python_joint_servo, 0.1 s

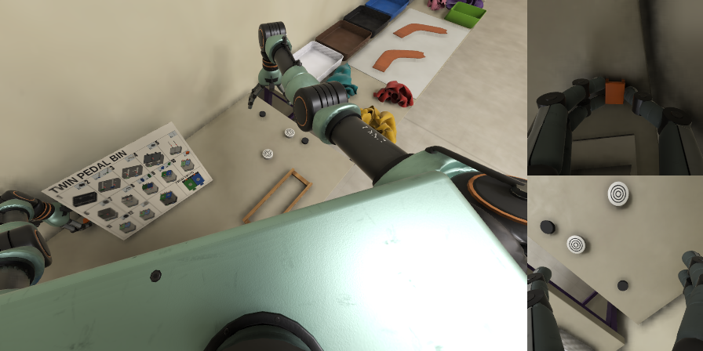R joints 65 -3 29 1 -100 -76, 664 -200 210, -12 3 -99, 19 98 1, 126, tips 0 -84 140, 12 82 142, -12 83 141. L joints 37 41 20 36 -68 150, 445 653 17, 2 0 -100, 98 22 2, 20, tips 0 18 146, 12 -19 147, -12 -19 147. Torso joints 777. Base. Camera 113 -15 756, 40 -12 -91, -27 -96 0
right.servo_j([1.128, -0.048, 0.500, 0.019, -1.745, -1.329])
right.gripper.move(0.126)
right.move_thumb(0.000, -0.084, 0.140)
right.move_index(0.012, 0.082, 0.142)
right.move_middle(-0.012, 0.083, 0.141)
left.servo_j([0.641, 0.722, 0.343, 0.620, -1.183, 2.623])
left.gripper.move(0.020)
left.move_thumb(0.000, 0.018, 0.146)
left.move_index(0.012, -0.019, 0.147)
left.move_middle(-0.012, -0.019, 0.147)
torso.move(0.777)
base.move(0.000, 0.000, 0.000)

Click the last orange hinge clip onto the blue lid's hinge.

right.servo_j([1.129, -0.048, 0.497, 0.019, -1.743, -1.329])
right.move_thumb(0.000, -0.084, 0.141)
right.move_index(0.012, 0.083, 0.141)
left.servo_j([0.645, 0.721, 0.336, 0.619, -1.179, 2.620])
left.gripper.move(0.004)
left.move_thumb(0.000, 0.011, 0.143)
left.move_index(0.012, -0.014, 0.145)
left.move_middle(-0.012, -0.013, 0.145)
